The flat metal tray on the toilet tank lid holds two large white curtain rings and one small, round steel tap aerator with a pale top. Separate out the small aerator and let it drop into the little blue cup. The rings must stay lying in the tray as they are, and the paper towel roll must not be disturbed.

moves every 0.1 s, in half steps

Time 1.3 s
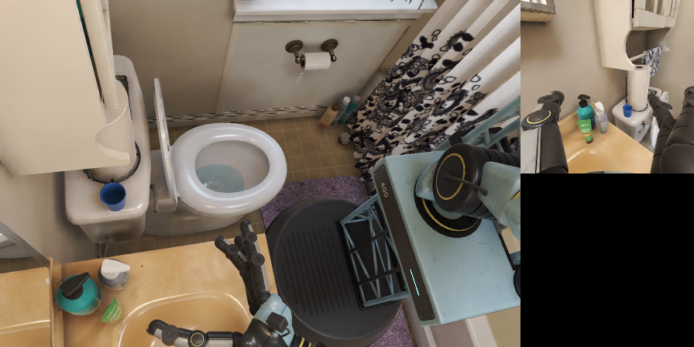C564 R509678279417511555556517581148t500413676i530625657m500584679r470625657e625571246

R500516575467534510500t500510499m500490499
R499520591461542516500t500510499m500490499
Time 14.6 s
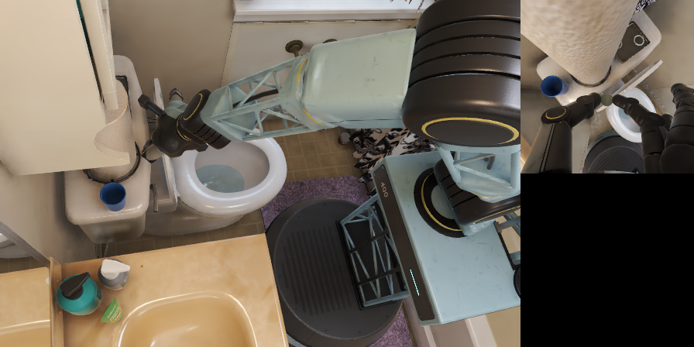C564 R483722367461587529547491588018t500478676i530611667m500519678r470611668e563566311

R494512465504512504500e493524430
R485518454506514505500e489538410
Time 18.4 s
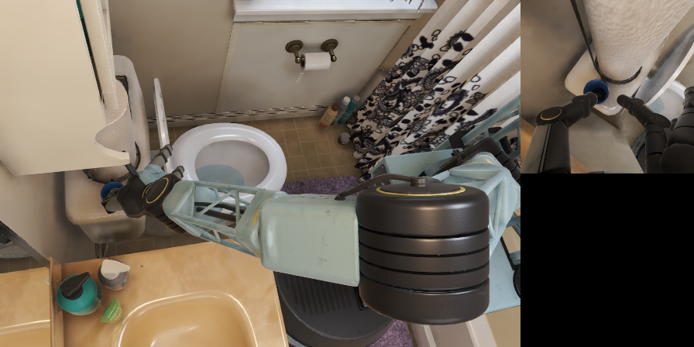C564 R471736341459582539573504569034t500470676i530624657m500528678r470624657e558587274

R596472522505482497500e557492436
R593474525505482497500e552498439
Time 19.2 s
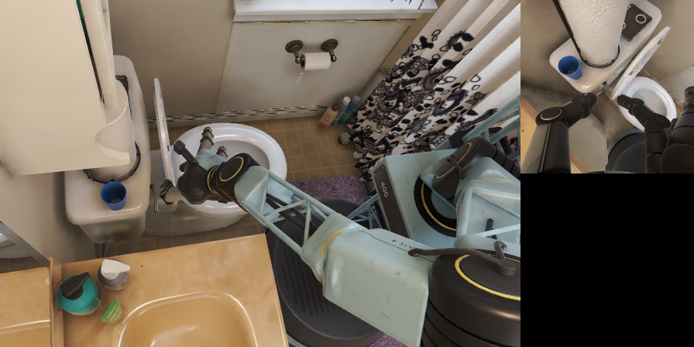C564 R497729347455582534560499580034t500470676i530624657m500528678r470624657e571587258

hold
hold
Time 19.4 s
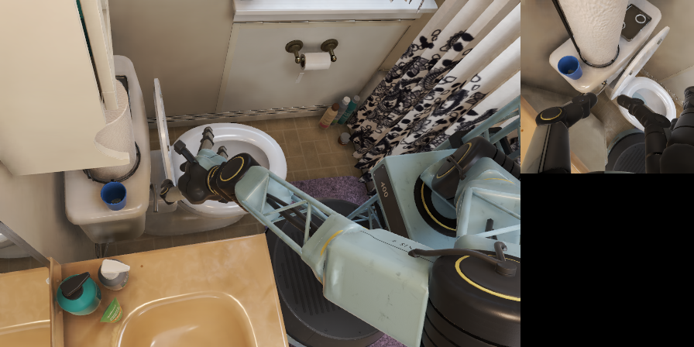C564 R497729347455582534560499580034t500470676i530624657m500528678r470624657e571587258

hold
hold
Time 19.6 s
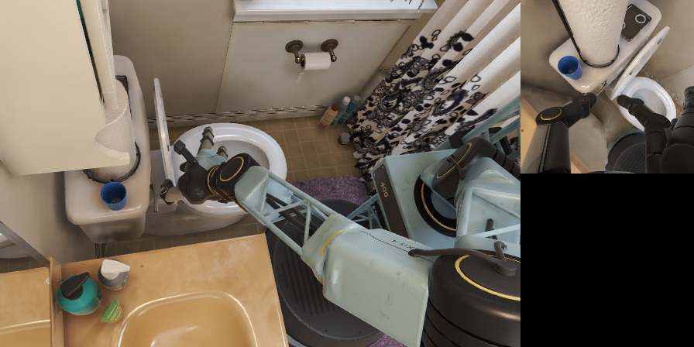C564 R497729347455582534560499580034t500470676i530624657m500528678r470624657e571587258

hold
hold
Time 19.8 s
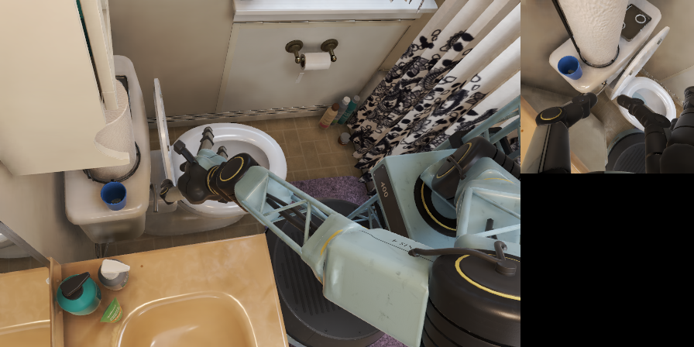C564 R497729347455582534560499580034t500470676i530624657m500528678r470624657e571587258

hold
hold
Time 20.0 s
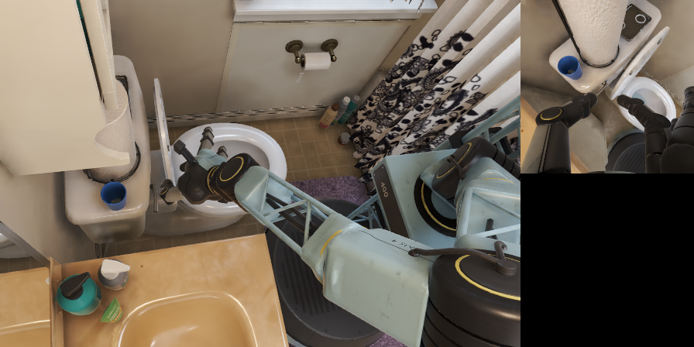C564 R497729347455582534560499580034t500470676i530624657m500528678r470624657e571587258

hold
hold
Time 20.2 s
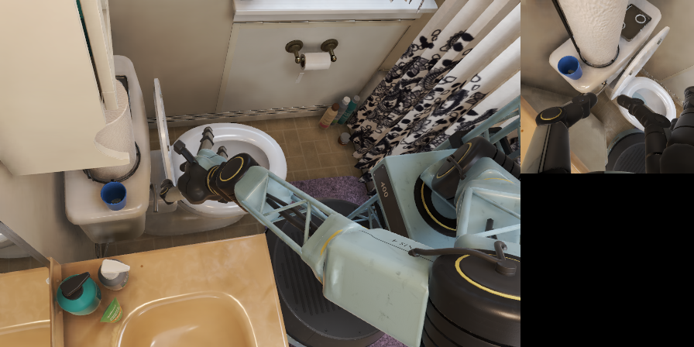C564 R497729347455582534560499580034t500470676i530624657m500528678r470624657e571587258

done
